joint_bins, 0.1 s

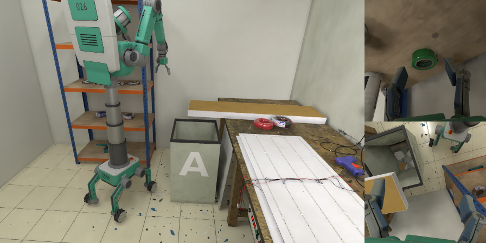R joints 163 5 8 136 -14 -28 18, 338 -258 1187, 0 0 -100, -1 100 0, 116. L joints 123 43 71 58 -76 -77 6, 695 463 1408, 50 -6 -87, 12 99 0, 67. Torso joints 495. Base. Camera -1149 -1350 1558, 79 47 -40, 52 -85 2

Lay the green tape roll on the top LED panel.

128 128 128 128 128 128 128 255 126 128 127 128 128 130 128 147 128 128 128 128
